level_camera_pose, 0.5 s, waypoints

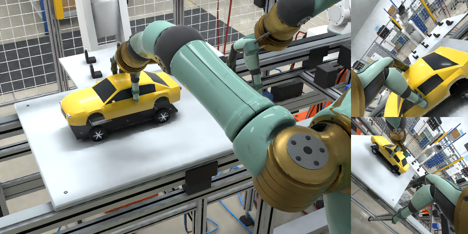R 128 422 750, 0 100 0, -45 0 89, 81, tips 13 -10 103, 18 89 104, 3 89 105. L -112 504 893, -10 97 21, 46 23 -86, 81, tips 13 13 102, 18 -81 107, 3 -81 106. Camera 627, 0 56 83, 100 0 0
R532605437500600500455500589081t500500500i500500500m500500500 L472626473490597521546523414081t500500500i500500500m500500500

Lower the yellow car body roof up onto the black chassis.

L472629473491597524545525414067t501472503i500518501m500510499
